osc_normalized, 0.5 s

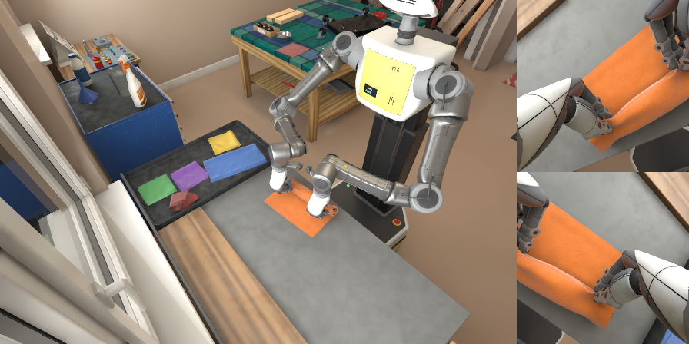R 565 -58 48, -61 -7 -79, 79 9 -61, 0, tips 16 39 136, 25 53 135, 6 52 136, -11 52 131. L 531 111 46, -60 -7 -80, -79 -9 61, 5, tips 15 -33 136, 25 -53 135, 6 -55 135, -11 -52 131. Base. Camera 1135 614 1061, -37 -59 -72, -81 59 -7

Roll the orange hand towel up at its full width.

[0.008, 0.001, -0.005, -0.007, 0.020, -0.008, 1.00, 0.000, 0.000, 0.000, 0.000, 0.000, 0.000, 0.000, 0.000, 0.000, 0.000, 0.000, 0.000, 0.009, 0.000, -0.003, -0.007, 0.019, -0.003, 1.00, 0.000, 0.000, 0.000, 0.000, 0.000, 0.000, 0.000, 0.000, 0.000, 0.000, 0.000, 0.000, 0.000, 0.000, 0.000]
